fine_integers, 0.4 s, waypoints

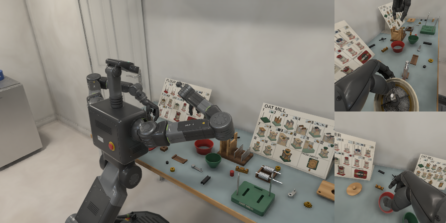R 417 -164 262, 9 33 -94, 97 -26 0, 18, tips 15 24 124, 15 70 126, 6 43 74, -10 40 66, -21 39 59. L 313 95 165, -36 -29 -89, -76 64 10, 0, tips 15 -39 124, 23 -54 125, 6 -53 125, -10 -43 56, -22 -41 51. Base. Camera -654 -1059 991, 61 64 -46, 70 -71 -6
41686,-16368,26175,-23044,-17652,-4056,1777,1490,2384,12421,1482,6986,12570,630,4335,7384,-964,4036,6587,-2147,3895,5939,31328,9485,16494,11622,-24004,1472,0,1484,-3876,12404,2337,-5442,12516,581,-5280,12486,-981,-4302,5577,-2154,-4147,5124,0,0,0

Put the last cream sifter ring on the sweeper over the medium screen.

41698,-16341,26181,-23052,-17662,-4068,1795,1488,2380,12422,1475,6886,12484,623,4351,7412,-970,4064,6511,-2125,3892,5930,31351,9424,16565,11600,-24009,1617,374,1472,-3725,12422,2315,-5712,12537,595,-5543,12480,-998,-4287,5571,-2115,-4147,5133,-51,-3,-1
